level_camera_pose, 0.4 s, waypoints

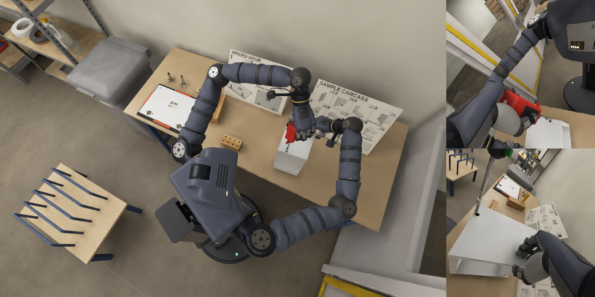R 319 1009 495, -1 100 3, -72 -2 69, 20, tips 15 29 124, 21 63 125, 4 65 125, -13 66 122, -28 68 109. L 191 819 417, 0 100 3, -21 -3 98, 29, tips 35 -26 123, 17 -74 125, 3 -65 123, -12 -62 121, -28 -83 110. Base. Camera 1282, -10 91 40, 99 11 0
R580752374499600503428498569020t500500500i500500500m500500500r500500500l500500500 L548705354500600503479497598029t500500500i500500500m500500500r500500500l500500500 B500500500

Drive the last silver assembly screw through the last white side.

R580757374500600500427500569031i502520503m499503502 L549707355500600503479497598014t497457479i502529491m501510496
